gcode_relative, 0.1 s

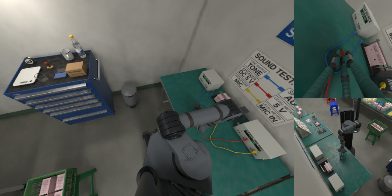R 542 -174 20, 83 -19 -53, 51 -12 85, 14. Base. Camera 6 187 853, 51 14 -85, 26 -97 0

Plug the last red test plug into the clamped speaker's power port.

G91 G1 X1.2 Y-4.3 Z8.6 A0.0 B0.0 C-1.5 S0.3
